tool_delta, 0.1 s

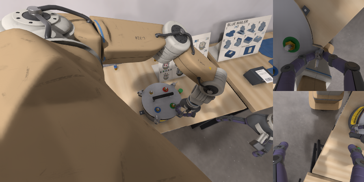R 367 457 75, 0 100 0, -57 0 82, 126, tips 0 -74 146, 0 74 147. L 252 633 221, -1 100 0, 86 1 -51, 14, tips 0 16 145, 0 -14 145. Base. Head 55 60. Camera 799, 0 87 50, 100 0 0

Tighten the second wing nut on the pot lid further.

R500500500 L499500500500500542486t500493497i500511496 B500500500
